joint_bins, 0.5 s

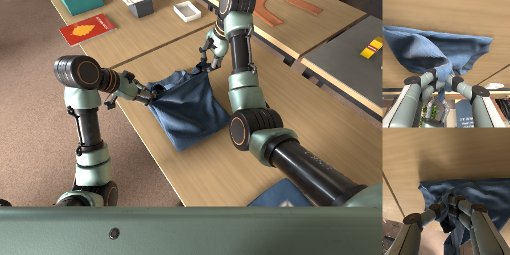R joints 50 -16 70 3 -109 158, 648 -52 934, 15 26 -95, -81 -53 -27, 0, tips 0 -7 144, 12 6 144, -12 7 145. L joints 16 2 123 31 -108 -125, 515 139 932, 42 -45 -79, 78 62 5, 0, tips 0 6 143, 12 -8 146, -12 -8 146. Torso joints 652. Base. Head 0 60. Camera 121 1 1396, 49 0 -87, 0 -100 0

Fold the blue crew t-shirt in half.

167 124 48 104 148 125 0 128 129 128 128 128 128 128 127 128 129 131 121 119 129 123 0 128 128 128 128 128 128 128 128 128 128 128 128 128 128 128
